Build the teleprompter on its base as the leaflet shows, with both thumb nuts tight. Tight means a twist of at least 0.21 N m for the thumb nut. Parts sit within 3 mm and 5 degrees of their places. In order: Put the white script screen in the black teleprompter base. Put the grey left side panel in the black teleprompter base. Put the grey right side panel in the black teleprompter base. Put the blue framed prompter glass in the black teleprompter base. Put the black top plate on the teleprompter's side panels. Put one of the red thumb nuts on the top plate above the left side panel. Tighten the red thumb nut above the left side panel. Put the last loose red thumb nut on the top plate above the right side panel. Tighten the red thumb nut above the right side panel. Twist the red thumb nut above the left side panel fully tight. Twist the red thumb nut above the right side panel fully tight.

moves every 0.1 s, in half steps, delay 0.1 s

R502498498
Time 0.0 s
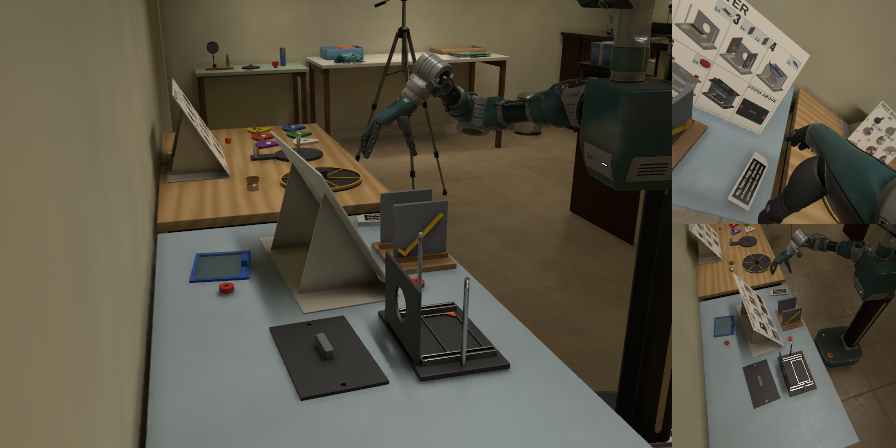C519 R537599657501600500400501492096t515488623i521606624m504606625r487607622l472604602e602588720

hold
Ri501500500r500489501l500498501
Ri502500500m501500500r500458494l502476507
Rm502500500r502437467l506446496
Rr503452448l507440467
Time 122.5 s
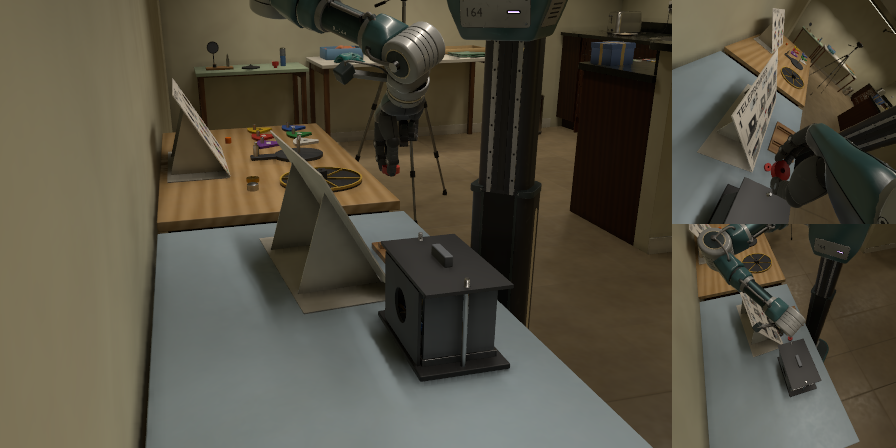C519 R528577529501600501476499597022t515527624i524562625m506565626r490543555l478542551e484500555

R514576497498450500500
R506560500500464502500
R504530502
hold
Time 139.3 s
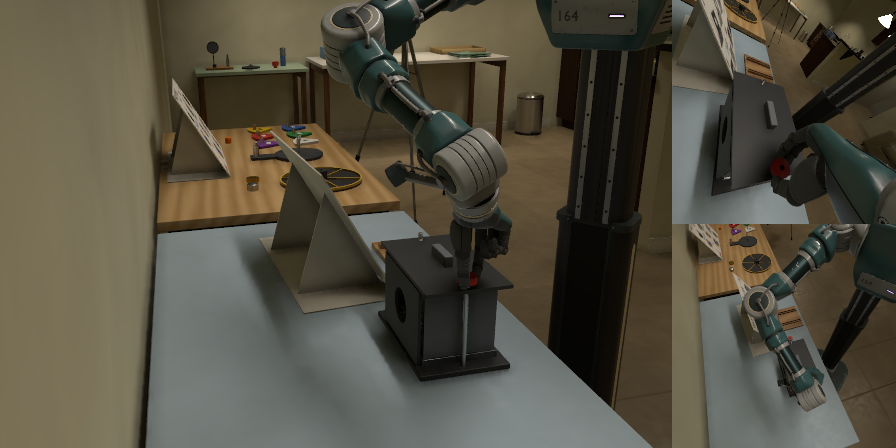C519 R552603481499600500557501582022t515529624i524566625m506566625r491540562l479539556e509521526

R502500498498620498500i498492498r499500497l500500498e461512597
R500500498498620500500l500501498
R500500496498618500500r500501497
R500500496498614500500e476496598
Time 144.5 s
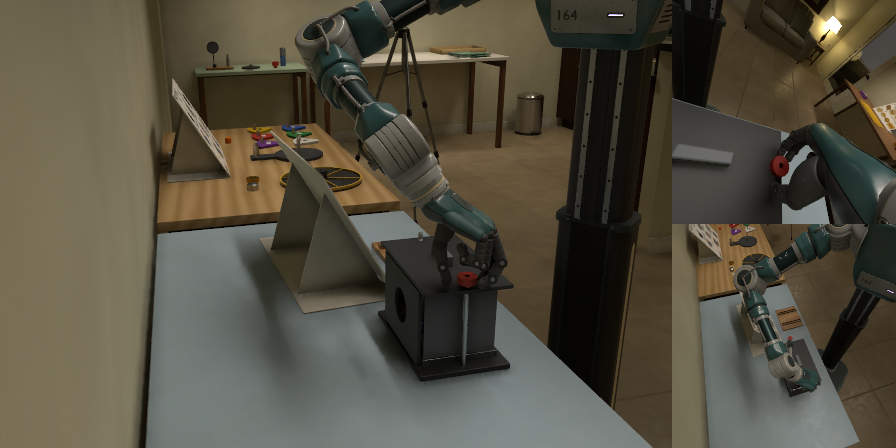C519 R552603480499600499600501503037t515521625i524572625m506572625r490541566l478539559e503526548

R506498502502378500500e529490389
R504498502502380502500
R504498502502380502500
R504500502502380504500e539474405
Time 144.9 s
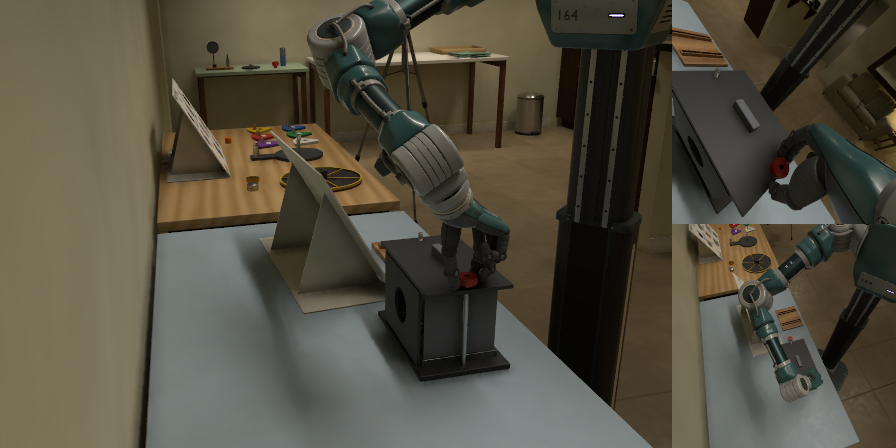C519 R552603480500600499564501577037t515521625i524572625m506572625r490541566l478539559e510525528

R502500502502378504500
R502498500502378504500e535470429
R504498502502378504500
R502498500500396504500
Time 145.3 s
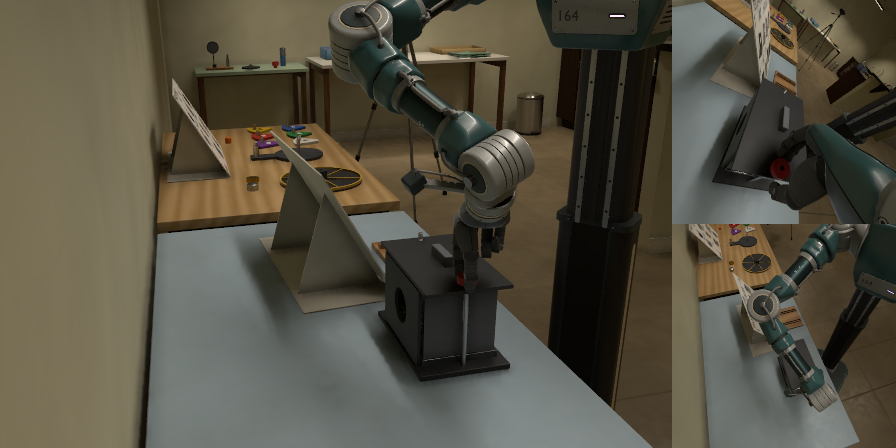C519 R552603481500600499485501599037t515521625i524572625m506572625r490541566l478539559e516519513

R502498500500440502500
hold
hold
R502500500
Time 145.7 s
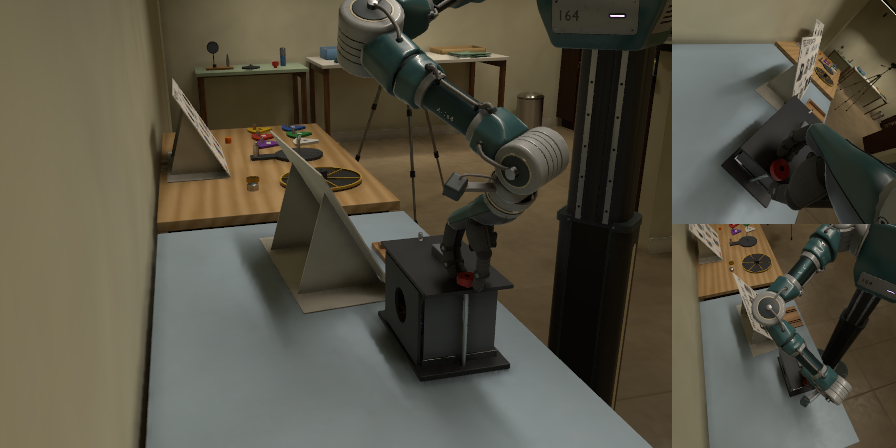C519 R552603481500600499459500591037t515521625i524572625m506572625r490541566l478539559e517517511

Rt500506500i500497501m500496501
hold
Rt500506500i500496500m500495500
Rt500505500i500494500m500494500
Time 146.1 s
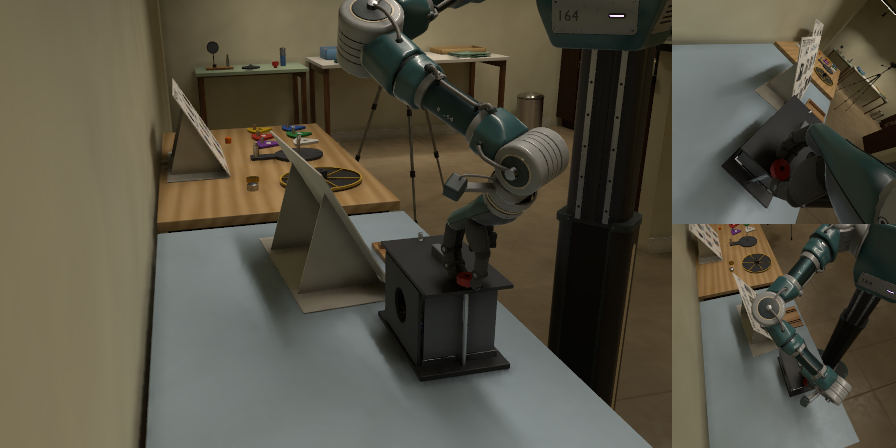C519 R552603481500600499460500592028t515526625i524569626m506568626r490541566l478539559e517517511

Rt500501500i500494500m500494500
Ri500494500m500500499
R502500500500518500500t501507498i499498499m500497498e500500500
R504500500500560500500t501515496i499496498m500494497r500500498l501500498
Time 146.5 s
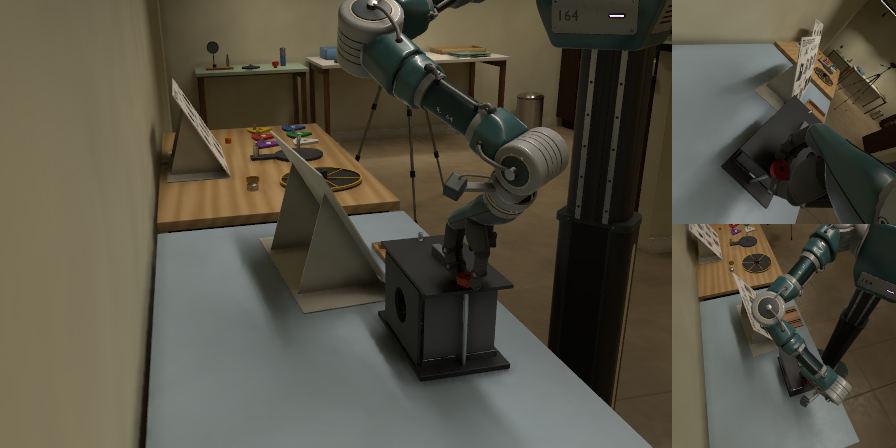C519 R552603481500600499463500593024t515526625i524565626m506566625r490541566l478539559e517517511

R504500500500598500500t502516496i499495498m500493498r500500497
R504500500500616498500t502513497i499493498l501501497e474526550
R504500500500620498500t502514497m499492498r500500497
R504500500500620498500t502515496i498492498m499491497r500500497l501500498
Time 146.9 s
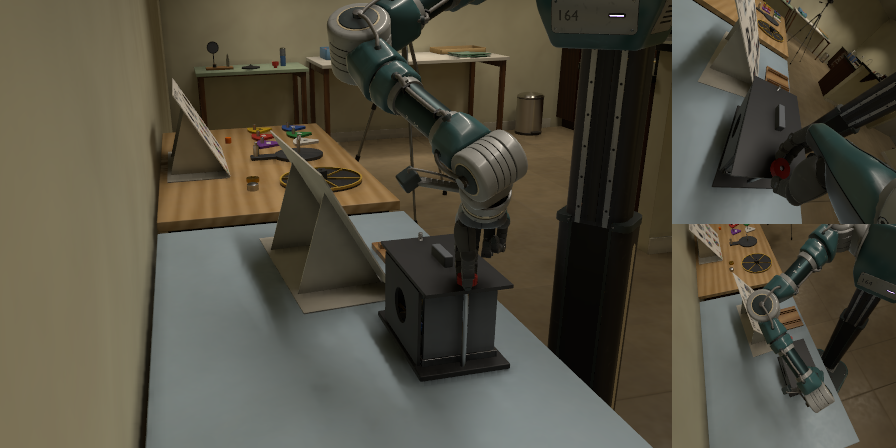C519 R552603481500600500537500593022t515529624i524565626m506566625r490541562l479540556e513522520

R502500500498620500500t501515496m500492497l500500498e460514581
R502500498498618500500t500513496i499493498m500493498r500500497l500500498
R502500498498618500500m500494498l500500498
R500500498498620500500t500514496i499492498m500493498r500501497l500501498e468506605
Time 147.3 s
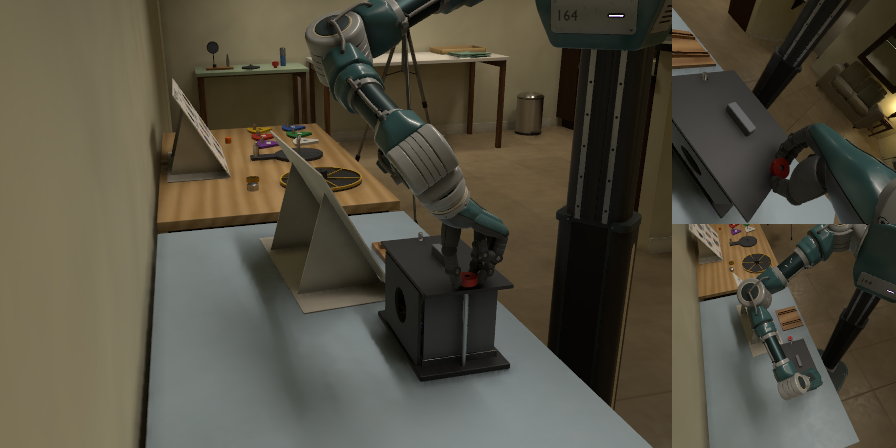C519 R552603481499600501594500535022t516529624i524566626m506565625r490540559l479540554e505525538

R500500498498618500500t500513497l500501498
R500500496498614500500t500514496m500492497r500501498
R498502496498610500500t500516495i498491497r500501499l500501499
R500502498498602500500t500517495i498490497m499491497l500501499
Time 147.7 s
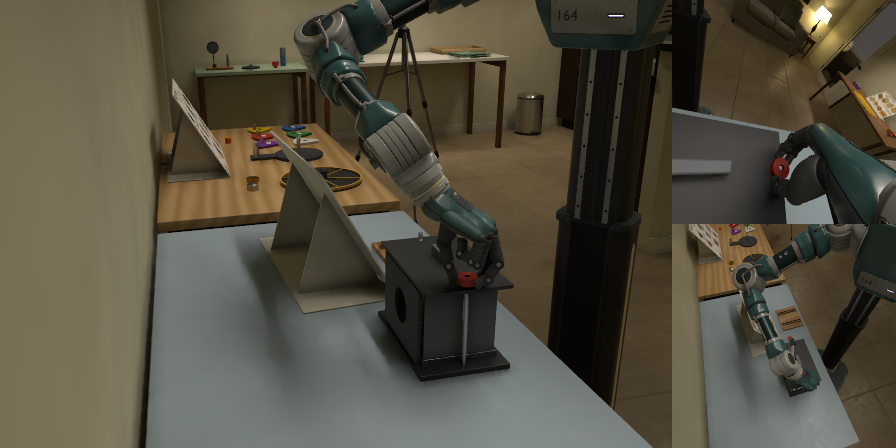C519 R552603481500600501590501456022t516529624i525566626m507565625r490542557l478541552e501525557

R500500498498594500500r500501499e516534581
R500502498498590502500r500501499e541570587
R498502498498590502500
R498502500498592504500
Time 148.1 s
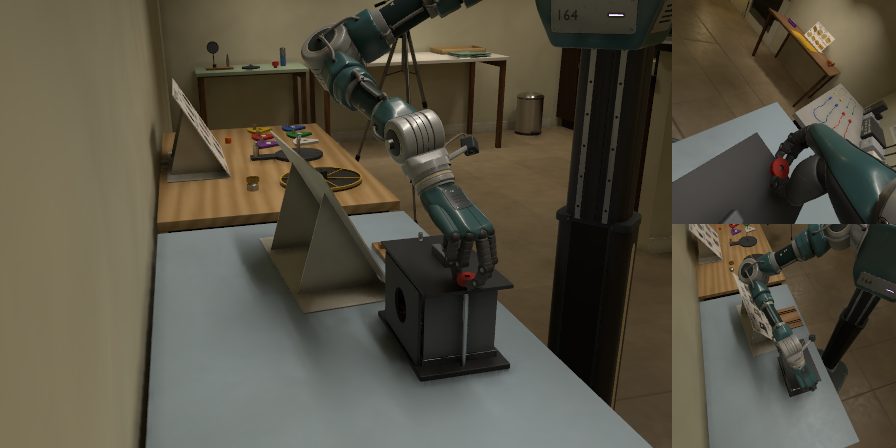C519 R552603481501600501545500411021t516529624i525565625m506564625r490543556l478542551e507534573

R498504498500600504500
R498504500500610502500
R498504500498618502500
R498504500498622504500m501494497
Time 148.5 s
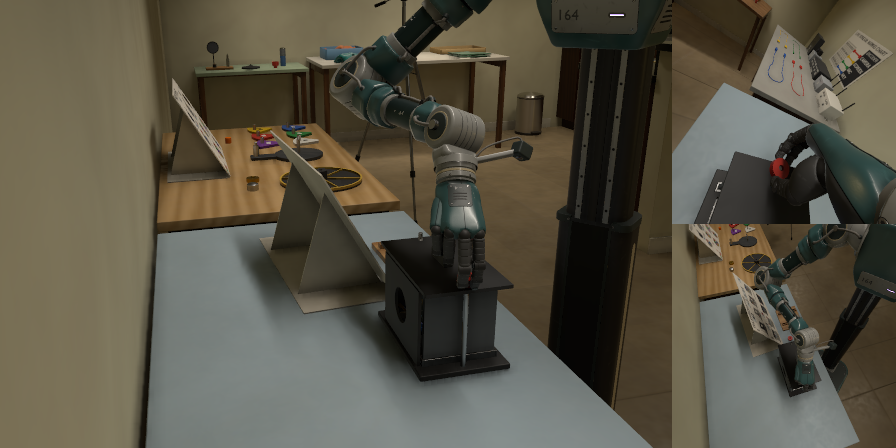C519 R552603481501600500473500404021t516528625i525565625m506564625r490543556l478542551e522551579

R498504500500622504500
R500506500502622502500
R500506502502622502500
R500504502502618502500e616548419
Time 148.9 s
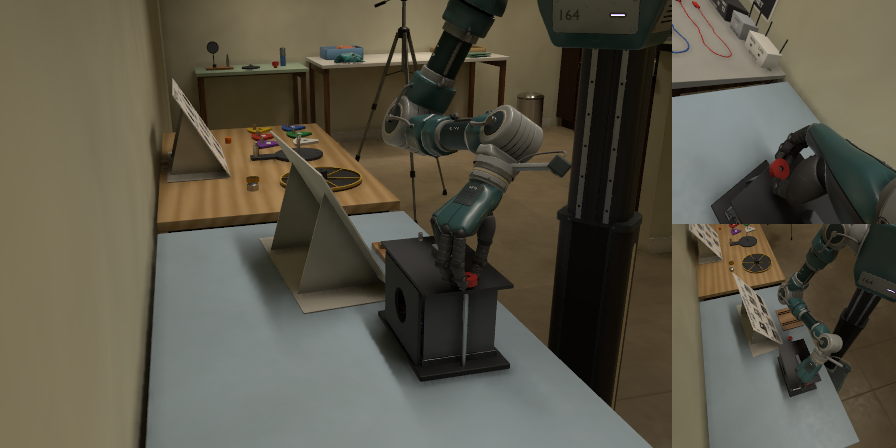C519 R552603480501600499410500457022t515527625i525564625m507563624r490543556l478542551e548568570

R502504502504584502500
R502504502504538502500
hold
R500504504
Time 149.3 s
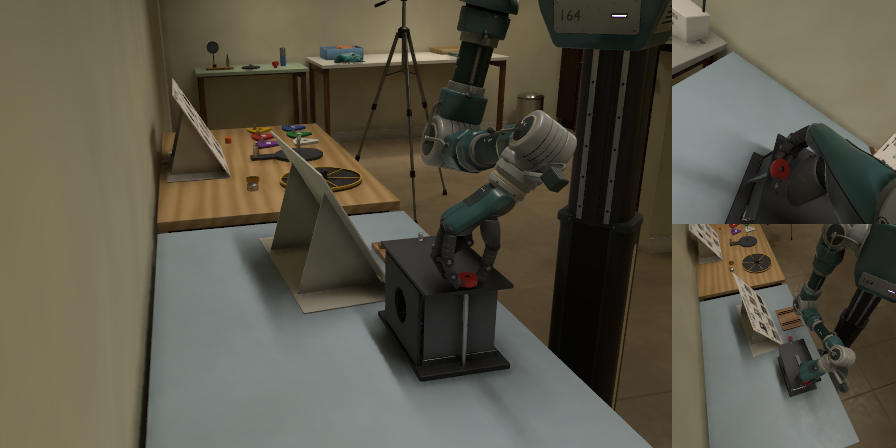C519 R552603480500600499400500493022t513527624i525564625m507564625r490543556l478542551e558571562

Rt502516496i498494498m499495499
Rt501507498i499497499m500498499
Rt500499500i500501500m500501500
hold
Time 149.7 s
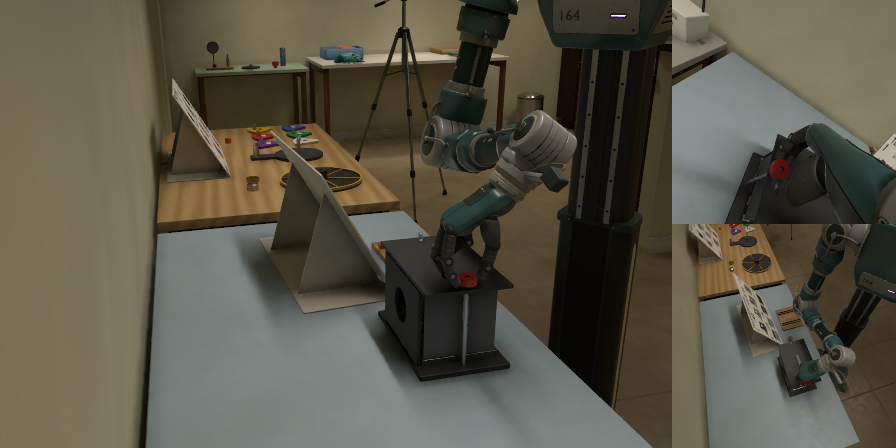C519 R552603480500600499400500493024t514525625i524564625m507564624r490543556l478542551e558571562

Rt500499500i500502500m500502500
Rt500499500i500503500m500503500
Rt500497499i500505500m500505500
Rt500496499i500505500m500506500r500497503l500499501
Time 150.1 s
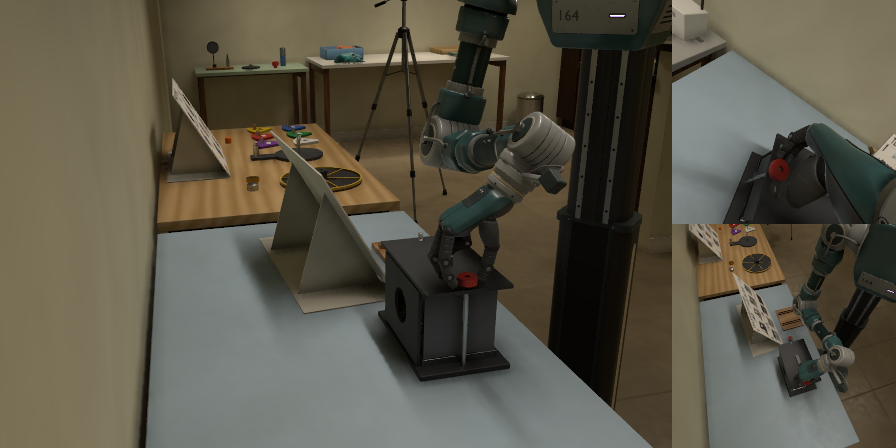C519 R551603481500600500400500493030t514523625i524568625m507568625r490543556l478542551e558571562

Rt501498500r500498506l501498505
Ri499502500r500499505l500499504
R504498500500498500500r500500503l501499505
R502498500500464500500t501501500m500501501r500500502l501499504
